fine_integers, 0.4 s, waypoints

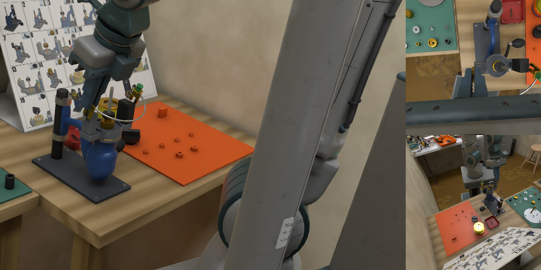R 401 93 193, 31 7 -95, 31 -95 3, 3. Camera -370 492 564, 69 -59 -42, -56 -80 19
40116,9265,19322,-30432,-4883,-5049,325

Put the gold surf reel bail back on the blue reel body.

40525,9418,19011,-30428,-4963,-4392,37
